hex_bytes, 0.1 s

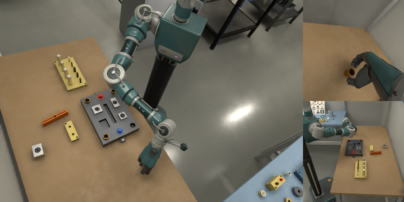R 191 937 277, 0 100 0, -48 0 -88, 40, tips 15 19 125, 23 74 125, 7 74 126, -10 40 66, -22 39 59. Base. Camera 980, 18 81 55, 98 -21 0

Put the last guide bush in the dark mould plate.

8027FB809800800800AFF800800800800800800800800800800800800800800800800800800
